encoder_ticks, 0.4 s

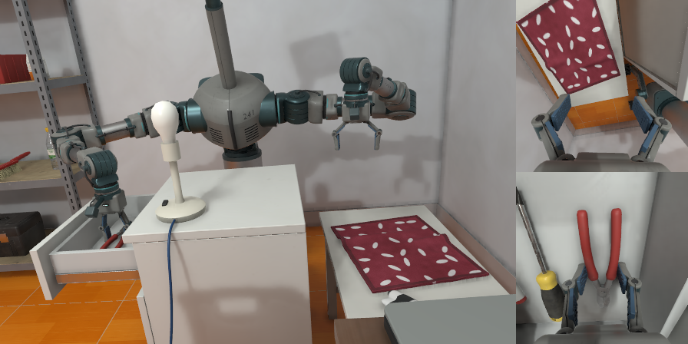R joints 112 66 -84 114 84 -88 49, 535 -321 566, 0 0 -100, -2 -100 0, 49. L joints 100 80 -39 127 104 -115 31, 427 378 739, -1 1 -100, -29 -96 -1, 96. Torso joints 13. Base. Camera 1443 160 1031, -95 -7 -32, -4 99 -9
3321,2800,1088,3344,3003,1049,2600,49,3182,2962,1600,3491,3233,741,2401,96,13,0,0,2048

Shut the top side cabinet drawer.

3317,2800,1088,3343,3001,1053,2599,67,3182,2962,1600,3491,3233,740,2401,96,13,0,0,2048
